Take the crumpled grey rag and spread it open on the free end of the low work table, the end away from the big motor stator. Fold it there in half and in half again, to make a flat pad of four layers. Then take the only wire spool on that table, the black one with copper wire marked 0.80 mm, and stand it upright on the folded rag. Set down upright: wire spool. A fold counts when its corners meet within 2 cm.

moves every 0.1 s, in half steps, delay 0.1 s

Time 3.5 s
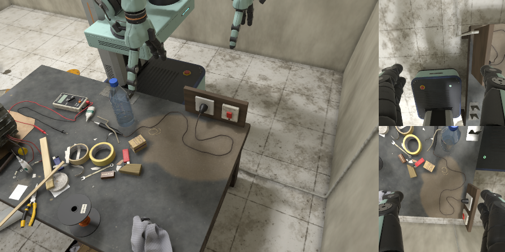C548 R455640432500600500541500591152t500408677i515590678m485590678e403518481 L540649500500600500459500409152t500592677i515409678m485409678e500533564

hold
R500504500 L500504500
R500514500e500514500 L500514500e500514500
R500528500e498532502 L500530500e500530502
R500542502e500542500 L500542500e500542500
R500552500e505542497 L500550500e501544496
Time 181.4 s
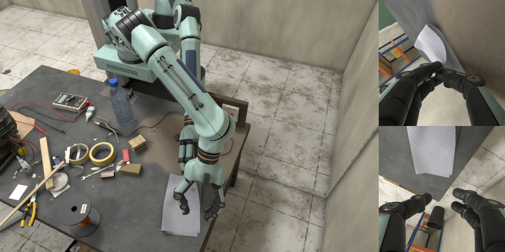C548 R493694334483590459599515494040t500468677i515531678m485531678e452602428 L489718379499547412553575539000t500500674i515492679m485493679e487642518

hold
hold
L504500499502500500500
L507502497506500501500
L509504495506500501500
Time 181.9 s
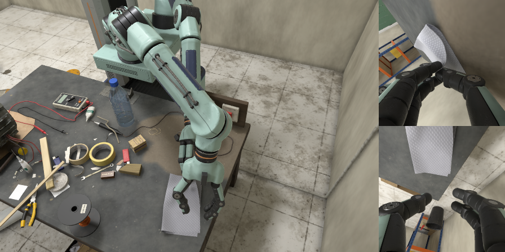C548 R493693334484590460599514493040t500468677i515531678m485531678e452602428 L490718379499548412553575540000t500500674i515492679m485493679e488643518

L509504495504500501500
L506504499
hold
hold
hold
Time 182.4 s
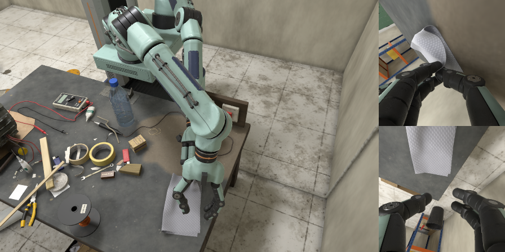C548 R493693334484590460599514493040t500468677i515531678m485531678e452602428 L491719379499550413553574542000t500500674i515492679m485493679e489645519

hold
L498498498t500478486i500524487m500524487
L496496497t500492493i500512492m500511492
L496494497t500516501i500492498m500491498
L498494498t500522502i500481499m500485499
L496496497t500531504i500479500m500478500
L496496497t500523503i500484501
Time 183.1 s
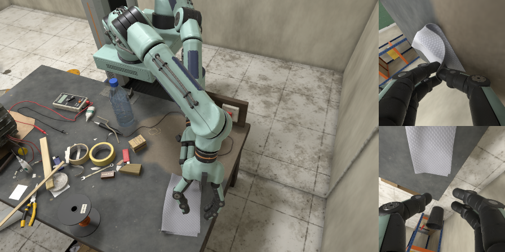C548 R493693334484590460599514493040t500468677i515531678m485531678e452602428 L491718378499550413553574542010t500515675i515482677m485484678e488645518

L496496497t500510501i500494500m500491500
L496496497m500498500
L496496497t500498500i500501500
L496494497
hold
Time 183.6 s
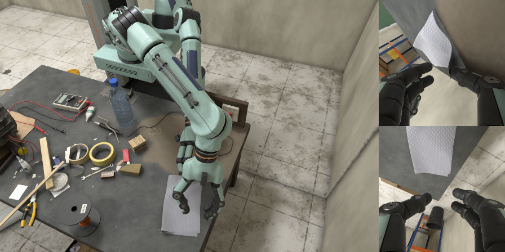C548 R493693334484590460599514493040t500468677i515531678m485531678e452602428 L490717377499550413553574542035t500530677i515472678m485472678e487645518

L498496498
L498496500
L498498500
hold
hold
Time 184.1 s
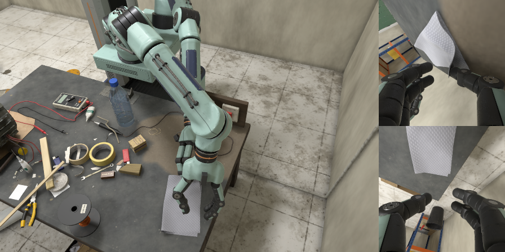C548 R493693334484590460599514493040t500468677i515531678m485531678e452602428 L489716377499550413553574542034t500529677i515472678m485472678e487645518

hold
L504494511
L511488520
L516484525
L514486525502500498500
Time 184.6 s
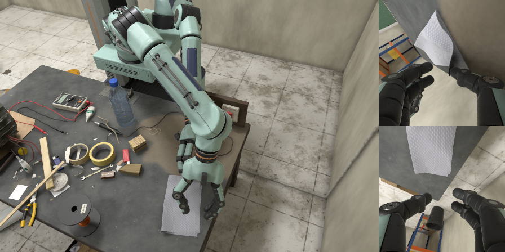C548 R493693334484590460599514493040t500468677i515531678m485531678e452602428 L491714379499550413553574542034t500529677i515472678m485472678e489638519

L514484527
L512480526500500498500
L511472530502504490500e502438511
Re495502495 L505460533505510483500e492426511
L503446535506514473500
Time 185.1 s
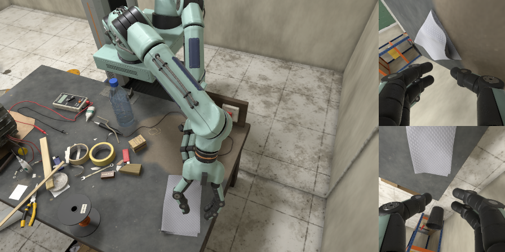C548 R493693334484590460599514493040t500468677i515531678m485531678e451602428 L494709387500551414558570541034t500529677i515473678m485472678e490622521

L497444534507516467500
L493438533508518465500
L493438533508518463500
L493438533508518463500
L491440531508518465500
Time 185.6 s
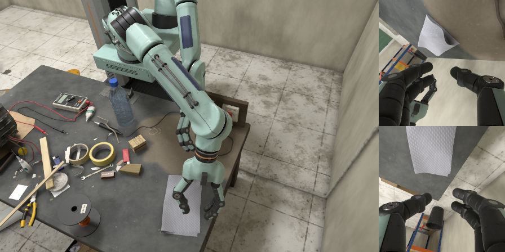C548 R493693334484590460599514493040t500468677i515531678m485531678e451602428 L493693396503555416582546533034t500529677i515473678m485472678e481601527

L494450525507514471500
L495464519505510479500
L496482510504506488500
hold
L500498500
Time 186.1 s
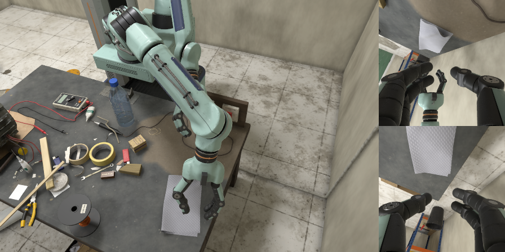C548 R493693334484590460599514493040t500468677i515531678m485531678e451602428 L492684402506558418592528526034t500529677i515473678m485472678e477592530

hold
Rt500498500i500502500m500501500 L502498502
R497502504500506498500t500495500i500505500m500505500 L514492512e501488506
R493502507500514498500t500491500i500508500m500508500 L530482525e515474519
R488502512501524496500t500489500i500510500m500511500 L546470540
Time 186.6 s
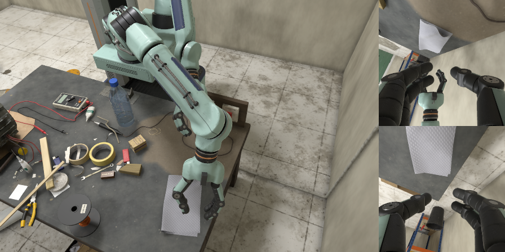C548 R492694335484590460599513490046t500465677i515534678m485533678e451602428 L494682403506558418593528526034t500529677i515473678m485472678e478590532

R485504516499530496500t500488500i500511500m500512500 L559464550
R481504517499534496500t500488500i500512500m500512500 L564460555
R481504517499536494500t500489500i500512500m500512500 L566460555
R481506517499538494500t500489500i500512500m500512500 L570464558500498500500
R481506517499538494500t500489500i500512500m500512500 L569466562500496500500
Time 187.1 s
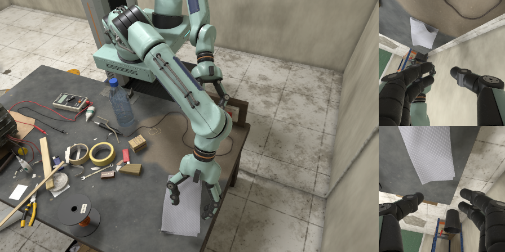C548 R488695339477591465592509461080t500448677i515550678m485550678e452601429 L510672417506557418592528526034t500529677i515473678m485472678e492578545

R483506518501536494500t500488500i500512500m500512500 L569470564502494500500
R481504515501536494500t500488500i500512500m500512500 L573474566502492500500
R481504515499538496500t500488500i500512500m500512500 L572480570500488500500
R481504515499538496500t500488500i500512500m500511500 L574486572500484500500
R483506518501538494500t500487500i500512500m500511500 L571490574502482500500
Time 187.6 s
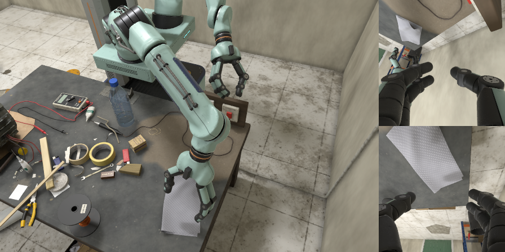C548 R483696344471592474573504432115t500430677i515568678m485568679e453602429 L530666435513557419590528534034t500529677i515473678m485472678e499568558

R481506517501538494500t500489500i500511500m500511500 L575494577502480500500
R481506515499536494500m500507499 L575494577500478500500
R481504515499536494500 L575494577500476500500
R481504515499538494500 L573496576500478500500
R481504517501538494500m500501500 L573496576500478500500
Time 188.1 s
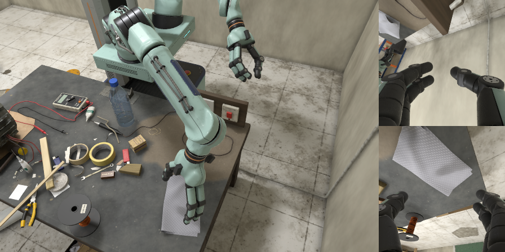C548 R478698348469594484545500411140t500418677i515581678m485580678e452602428 L550664456528558423582528551034t500529677i515473678m485472678e497562565

R481506515501538496500e487506494 L575496577500478500500
R479506517499538494500 L575494577502478498500
R481506517499536494500 L575496577502476498500
R479504517499536494500 L573494576500476500500
R479504517501538494500 L575496577500478500500
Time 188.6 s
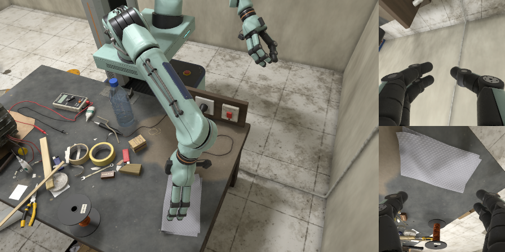C548 R473699353470595494511497401141t500417677i515581678m485581678e448601427 L570663477543558431570528566034t500529677i515473678m485472678e498559571

R479504517501536494500 L577496577500478500500e497498506
R481514515499532496500 L575494577500478500500e496498501
R482524513499526496500 L571494574500478500500
R489530508500514498500 L572496572500478500500
R493534503500506498500 L565496565502482498500
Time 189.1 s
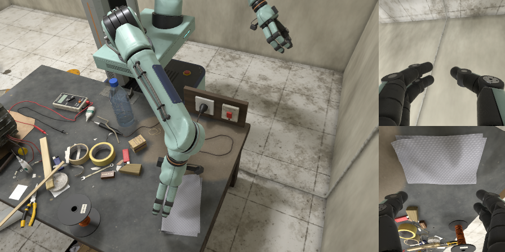C548 R467703357474597502482497402141t500417677i515581678m485581678e445601426 L591661498556558440555528579034t500529677i515473678m485472678e500558574

R496536501 L551496551502486498500
R496532501500500500500 L535498538500488500500
R498518500 L519498519
hold
L500500500
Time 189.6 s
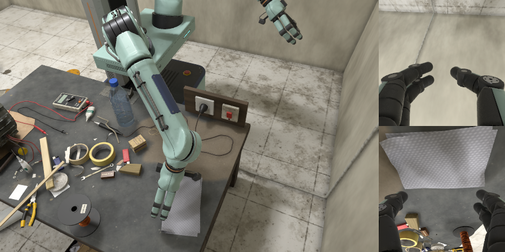C548 R467711357474597503480497402141t500417677i515581678m485581678e445604425 L601661508561558446547528584034t500529677i515473678m485472678e503559576

R500500500
hold
hold
R498512502
R496524501
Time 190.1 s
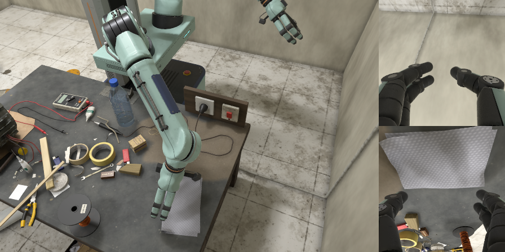C548 R466711357474597502480497402141t500417677i515581678m485581678e445604425 L601661508562558446547528584034t500529677i515473678m485472678e502559576

R496530501
R496528501
R494524501
R494518501
R494514501
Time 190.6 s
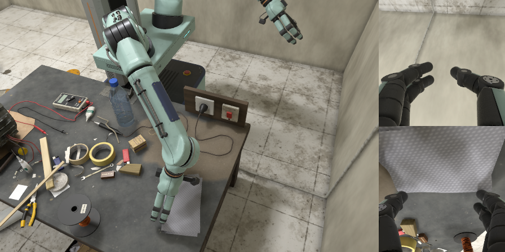C548 R465718358474597503480497402141t500417677i515581678m485581678e445607423 L601661508562558446547528584034t500529677i515473678m485472678e502559576

R494514501
R492514501
R492512501
R496506501
R500502500
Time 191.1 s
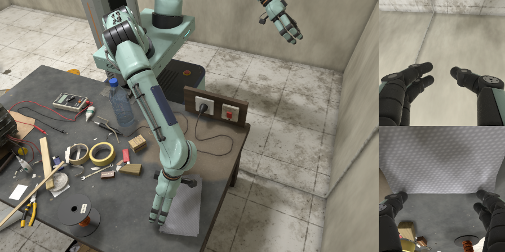C548 R463722358474597503480497402141t500417677i515581678m485581678e444608423 L601661508562558446547528584034t500529677i515473678m485472678e502559576

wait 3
R500500500
R500502500
R500506500
R500508500
hold
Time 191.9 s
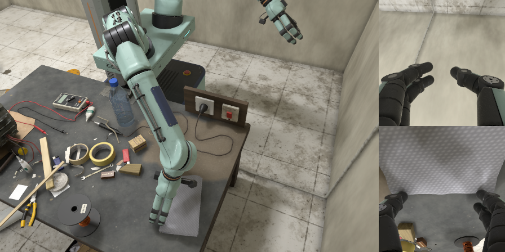C548 R463723358474597502480497402141t500417677i515581678m485581678e444609422 L601661508562558446547528584034t500529677i515473678m485472678e502559576

R500502500
Rt500501500
hold
hold
Rt500501500
R500504500
hold
R500506500
Rt500502500
Ri500500499
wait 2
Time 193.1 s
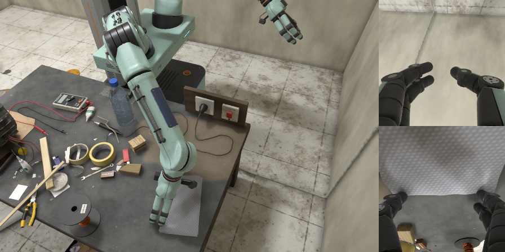C548 R463723358474597503480498402141t500417676i515581678m485581678e444610422 L601661508562558446547528584034t500529677i515473678m485472678e502559576

Ri500499500
R498504500t500503501
R496506499498496500500
R492506499498492500500i500499501
R484506498500488502500
R479506495498482502500
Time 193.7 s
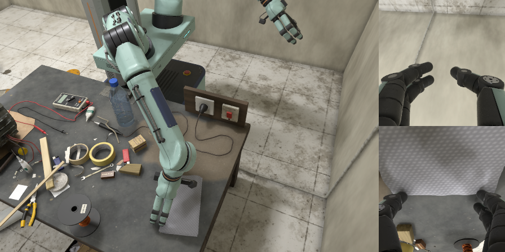C548 R463723358475597502484498401141t500417676i515581678m485581678e443609422 L601661508562558446547528584034t500529677i515473678m485472678e502559576

R475506492498476502500t500503501 L500500500
R472508487500472502500
R470508485500472502500
R470508483500472502500i500503500
R472506483500472502500
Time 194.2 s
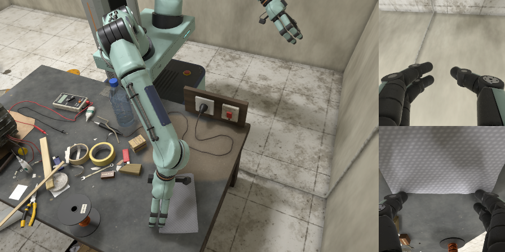C548 R457723355475597496506497400139t500418676i515578679m485581678e439606422 L601661508562558446547528584034t500529677i515473678m485472678e502559576

R475506482500472502500t500503501i500504499
R477508480500472502500
R479506478499472504500i500504499
R480506475497474504500
R484506473497474504500t500503501i500504499
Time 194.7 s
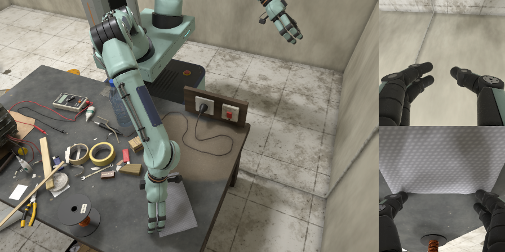C548 R452723350476596490531497405139t500418677i515579678m485581678e435605422 L601661508562558446547528584034t500529677i515473678m485472678e502559576

R488506474497474504500i500503499
R492506476497478504500 L498500498
R495506481497482504500
R496506485498486502500
R498506489498490500500
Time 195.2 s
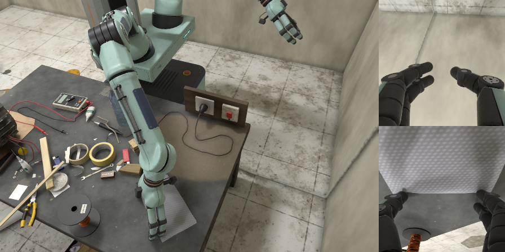C548 R450723345476596484548497412140t500418677i515580678m485581678e434606421 L601661508562558446547528584034t500529677i515473678m485472678e502559576

R499504492
Ri500503500
hold
R500504498498498500500
Ri500501500
L500500500
R501506496498496502500
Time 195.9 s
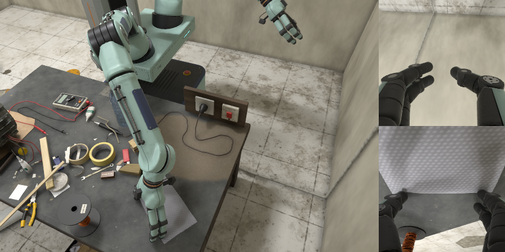C548 R450723344476596483551497414142t500417677i515582678m485581678e434607421 L601661508562558446547528584034t500529677i515473678m485472678e502559576

R501506492498492502500t500504502i500500499
R502506488498490500500
R502506484498486502500i500501499
R505506479498482502500t500506501
R510506475496480501500
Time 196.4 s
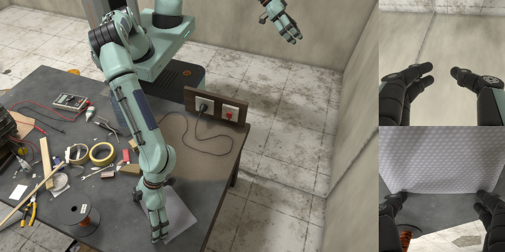C548 R451723341476595480557497418140t500417677i515579678m485581678e435608421 L601661508562558446547528584034t500529677i515473678m485472678e502559576

R512506474496482501500
R516506474498482502500i500503500
R520506475498484502500
R523506479498488500500i500503500
R527506482498492500500
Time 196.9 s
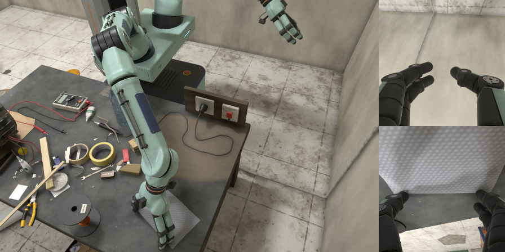C548 R454723335478594476569497427139t500419677i515580678m485581678e436612420 L601661508562558446547528584034t500529677i515473678m485472678e502559576

R527506482498494500500i500504499
R529506482498494500500
R531506483500494500500t500503500
R533506483500494500500
R533506485
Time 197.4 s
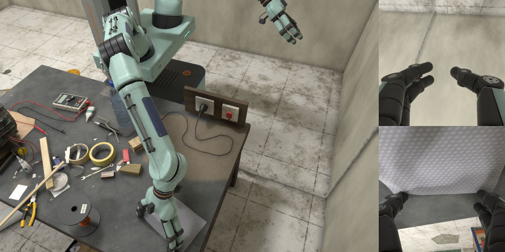C548 R461723330479594474572497431138t500420677i515581678m485581678e441618419 L601661508562558446547528584034t500529677i515473678m485472678e502559576

R532506487t500501500
R530506489500498500500t500501501
R526506492
R521508493t500501501
R515508496t500501501
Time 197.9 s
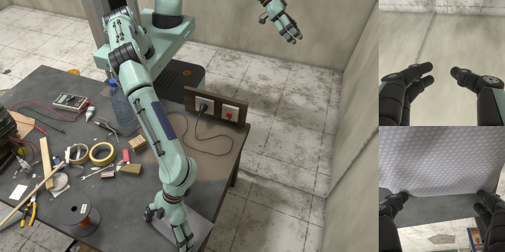C548 R468723327479594474573497432140t500418677i515581678m485581678e446625419 L601661508562558446547528584034t500529677i515473678m485472678e502559576

R510508500
hold
R506508501
hold
Rt500504500
R506506501
R508506499
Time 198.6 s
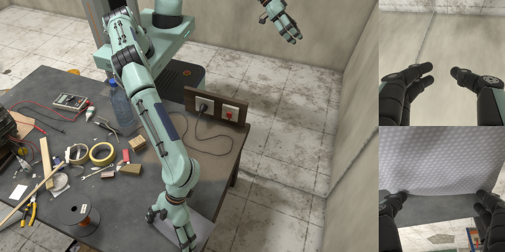C548 R469723326480594473573497432141t500417676i515580678m485581678e446626419 L601661508562558446547528584034t500529677i515473678m485472678e502559576

R511506498
R513508496t500503501i500504499
R513508496500498500500
hold
hold
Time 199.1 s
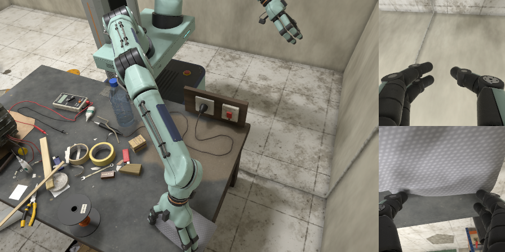C548 R471723325480594473574497433141t500417676i515580678m485581678e448628419 L601661508562558446547528584034t500529677i515473678m485472678e502559576

hold
R502490500t500505501i500499500m500497500
R504478503t500508501i500494500m500494500
R504466503t500509500i500489500m500491500
R505460505t500509500i500488500m500490500
R512452512i500488500m500489500 L500500500
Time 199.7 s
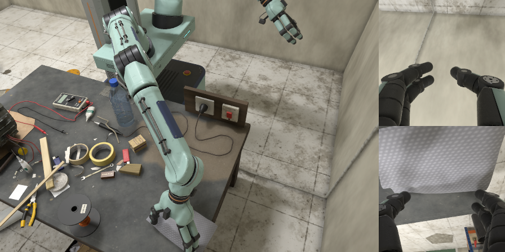C548 R472718325480594473574497433125t500427677i515573678m485574678e448623420 L601661508562558446547528584034t500529677i515473678m485472678e502559576

R523440518t500505500i500489500m500488500
R529438523t500504499i500488500m500488500
R528440525t500506499i500495500m500495500
R523450522t500507500i500495500m500495500
R520460517t500508500i500497500m500496500
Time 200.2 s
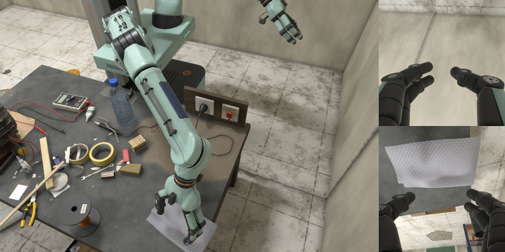C548 R478703331480594473574497433101t500435676i515559678m485559678e450611424 L601661508562558446547528584034t500529677i515473678m485472678e502559576

R511480508t500502501i500494500m500494500
Rt500515500i500484499m500484499
Rt500499500i500499500m500499500
R500500500t500501499m500503500
R496500501498500498500i500499501m500499501
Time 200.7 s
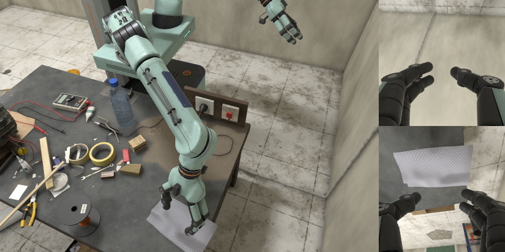C548 R480699332480594473574497433082t500445677i515550678m485550678e450609424 L601661508562558446547528584034t500529677i515473678m485472678e502559576

R481510503495500495500t500503500i500492500m500492500
R465520507491500491500t500507500i500488500m500488500
R454526509488500486500t500510500i500488500m500488500
R446530510485500481500t500511500i500495500m500495500e426448507
R444534511483500481500t500511500i500495500m500495500e424456506
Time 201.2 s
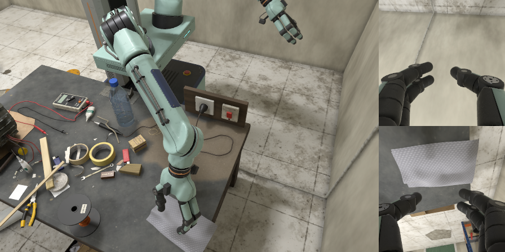C548 R472704333487593466573486433068t500450676i515541678m485541678e438599426 L601661508562558446547528584034t500529677i515473678m485472678e502559576

R439542513483500481500t500501500i500498500m500498500
R447546514485500481500t500509498i500490498m500490498
R466546509492500487500t500502500i500498500m500498500 L500500500
R485540504t500505500
R496538501t500505500i500498500m500498500
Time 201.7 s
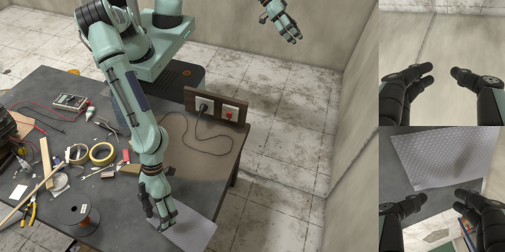C548 R460715336500589455570468436052t500460676i515534677m485534678e429595426 L601661508562558446547528584034t500529677i515473678m485472678e502559576

R498528500t500502500i500502500m500502500
R500514500i500501500m500501500
hold
hold
hold
hold
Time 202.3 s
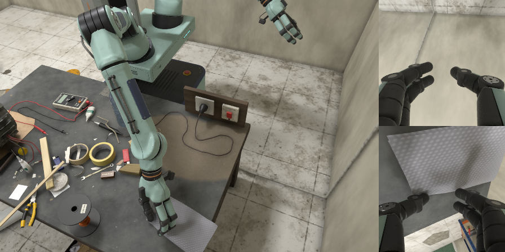C548 R460720336500589455570468436051t500462676i515536678m485536678e430597425 L601661508562558446547528584034t500529677i515473678m485472678e502559576

R500500500
R500502500
hold
hold
Rt500499501
hold
R500502500
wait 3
R499504496
R495502491498498500500
R492502487
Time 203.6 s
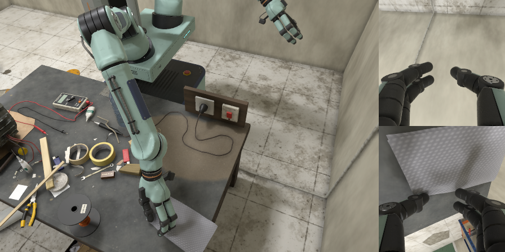C548 R460720335500589455570468436051t500462677i515536678m485536678e430598425 L601661508562558446547528584034t500529677i515473678m485472678e502559576

R488502484
R490502486
hold
Rt500498500
hold
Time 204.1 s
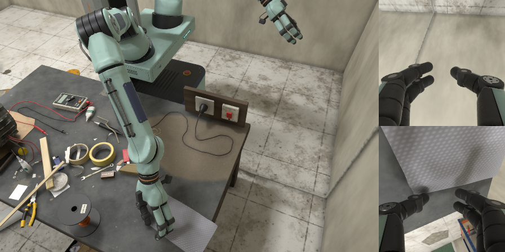C548 R458720333500589455570468437051t500462676i515536678m485536678e428599424 L601661508562558446547528584034t500529677i515473678m485472678e502559576

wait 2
R500482500
R500462500t500498501
R510444502496500497500t500500501
R521440505495500493500t500501500
R547444509494500489500
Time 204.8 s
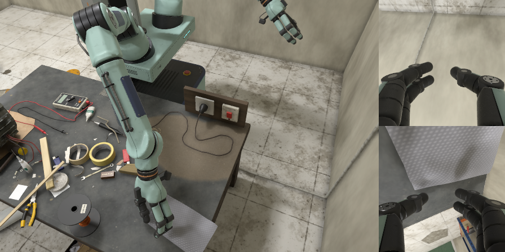C548 R459712333502588453570466437053t500461677i515536678m485536678e427592427 L601661508562558446547528584034t500529677i515473678m485472678e502559576

R565454514490500484500
R574464516488500484500
R570466515488500484500
R559472513490500486500
R541480509492500489500
